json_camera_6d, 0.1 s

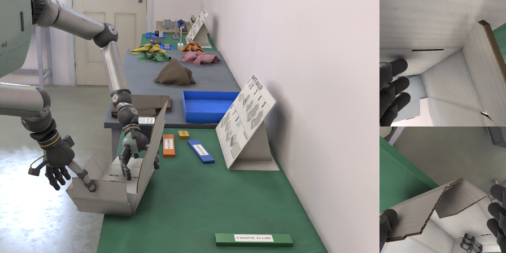R -326 163 1388, 32 80 51, -79 -7 60, 110, tips 0 -65 145, 23 63 147, 0 63 147, -23 63 147. L -162 143 1648, 27 77 -58, 96 -24 14, 81, tips 0 50 145, 23 -50 147, 0 -48 147, -23 -48 147. Base. Camera 758, 4 -94 -35
{"right": {"position": [-0.326, 0.163, 1.388], "rotation": [-0.519, 0.599, -0.610, -0.794, -0.073, 0.604], "gripper": 0.110, "thumb": [0.000, -0.065, 0.145], "index": [0.023, 0.063, 0.147], "middle": [0.000, 0.063, 0.147], "ring": [-0.023, 0.063, 0.147]}, "left": {"position": [-0.162, 0.143, 1.648], "rotation": [0.030, 0.596, 0.802, 0.961, -0.237, 0.141], "gripper": 0.081, "thumb": [0.000, 0.050, 0.145], "index": [0.023, -0.050, 0.147], "middle": [0.000, -0.048, 0.147], "ring": [-0.023, -0.048, 0.147]}, "base": [0.000, 0.000, 0.000]}

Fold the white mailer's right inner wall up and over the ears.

{"right": {"position": [-0.330, 0.167, 1.399], "rotation": [-0.332, 0.536, -0.776, -0.854, 0.179, 0.489], "gripper": 0.108, "thumb": [0.000, -0.063, 0.145], "index": [0.023, 0.063, 0.146], "middle": [0.000, 0.063, 0.147], "ring": [-0.023, 0.063, 0.147]}, "left": {"position": [-0.162, 0.146, 1.651], "rotation": [0.032, 0.592, 0.805, 0.959, -0.244, 0.141], "gripper": 0.080, "thumb": [0.000, 0.049, 0.145], "index": [0.023, -0.047, 0.147], "middle": [0.000, -0.048, 0.147], "ring": [-0.023, -0.048, 0.147]}, "base": [0.000, 0.000, 0.000]}
